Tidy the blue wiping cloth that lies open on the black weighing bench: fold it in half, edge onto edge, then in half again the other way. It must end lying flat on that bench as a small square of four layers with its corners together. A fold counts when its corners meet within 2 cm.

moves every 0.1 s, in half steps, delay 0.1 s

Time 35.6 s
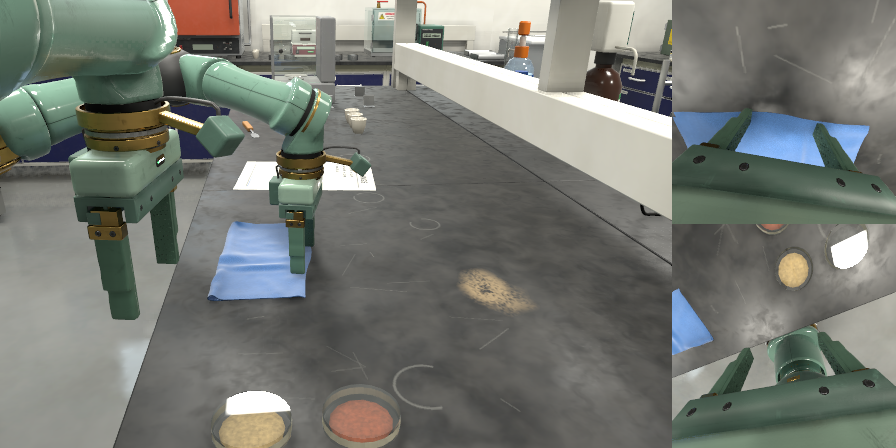C523 R458562358500600500494500400090e455506286 L487591435500600499489499401086e433532483

hold
L499502502
L499492502
L496478500498498499490
L479472500498494499490
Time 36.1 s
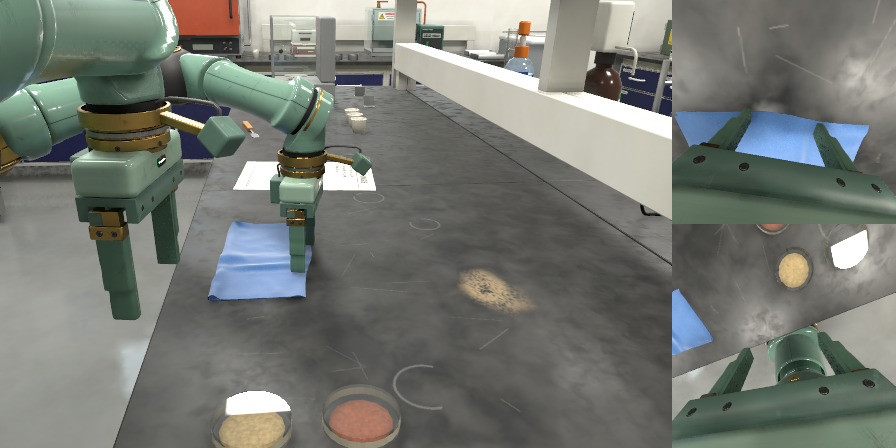C523 R459563358500600500494500400090e455506286 L487589435500600499490499401076e432531483

L462478502500488500481
L451486503502486501500
L446488502502484501496
L451490503502486501500e472494521
L460494503500488500500
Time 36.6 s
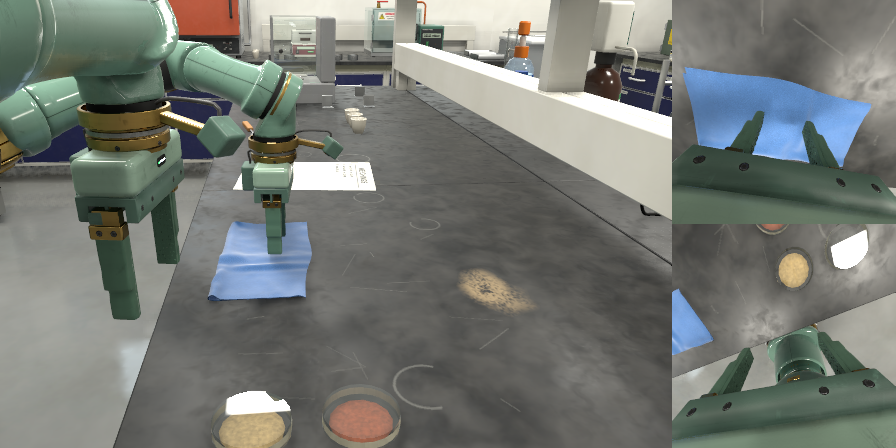C523 R458562358500600500494500400090e455506286 L475585436500600500502500400054e425527488

L477502501500492500500
L491506500
hold
hold
hold
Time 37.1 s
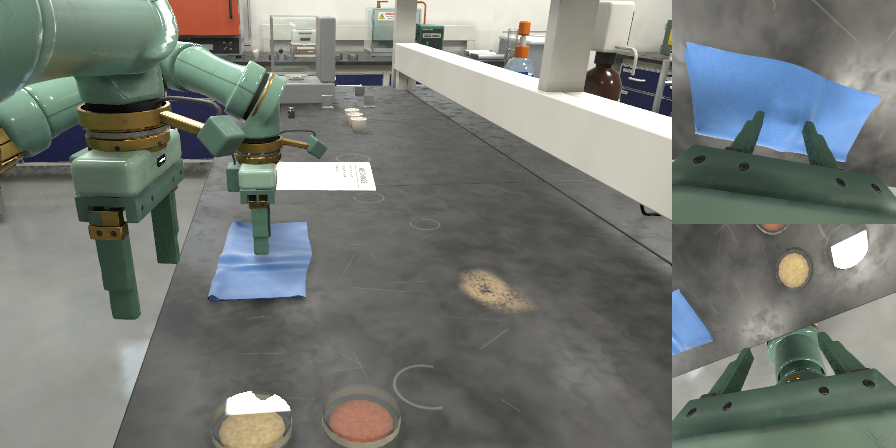C523 R458562358500600500494500400090e455506286 L472586436500600500506500400054e423527490

L500510500500504500500
L500520500500508500500
L500522500
L498518499
L498514499
